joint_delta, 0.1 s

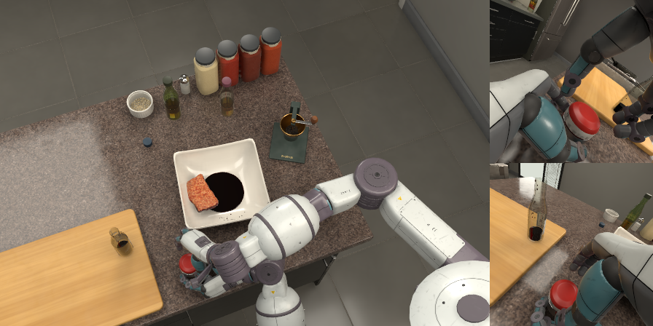R joints 116 -14 -90 89 49 -82 100, 566 466 87, -3 22 -97, 98 17 1, 79, tips 21 8 153, 29 107 155, 6 108 155. L joints 26 8 2 131 -59 -97 124, 556 472 18, 72 54 -43, 60 -80 0, 38, tips 23 -14 153, 23 -89 154, 9 -56 79. Torso joints 430. Camera 123 493 1618, 40 -17 -90, -36 -93 2

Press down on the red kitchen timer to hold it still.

R526502528496528486481499t501500500i500500500m500500500 L499500501497501501502485t501464493i505534489m500500500
